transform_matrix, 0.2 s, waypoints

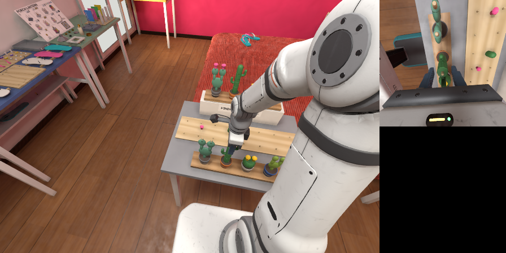R 395 55 173, 0 -1 -100, 100 -5 0, 43. Base. Camera 0 162 752, 63 10 -77, 16 -99 0
matrix: 0.048 0.999 -0.001 0.395 0.999 -0.048 -0.006 0.055 -0.006 -0.001 -1.000 0.173; gripper: 0.043
base: 0.000 0.000 0.000

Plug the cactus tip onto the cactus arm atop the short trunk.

matrix: 0.048 0.999 -0.001 0.400 0.999 -0.048 -0.005 0.055 -0.005 -0.001 -1.000 0.194
